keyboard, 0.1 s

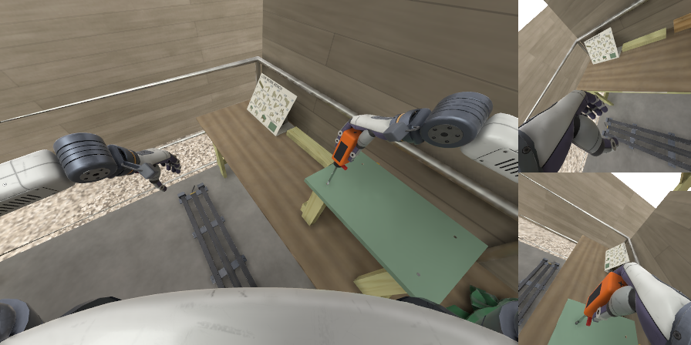R 245 349 364, -19 98 11, -37 -17 91, 38, tips 10 12 127, 20 64 127, -1 65 132, -10 41 57, -22 41 52. L -273 429 314, 0 100 0, -27 0 -96, 54, tips 15 -13 125, 21 -81 126, 4 -82 125, -13 -81 122, -27 -84 109. Base. Head 0 52. Camera 846, 0 79 62, 100 0 0

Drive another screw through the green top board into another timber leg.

R> a1 x15 L> x1
